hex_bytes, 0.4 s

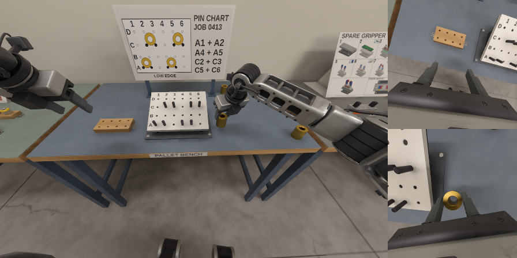R 122 342 438, -11 92 37, 95 -1 32, 43. L -342 214 304, -4 90 44, 100 0 7, 68. Base. Head 6 44. Camera 434, 0 70 72, 100 0 0

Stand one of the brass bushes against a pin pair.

8FA45353B82B92F5B4B2C80080080080080080061E800800800800800
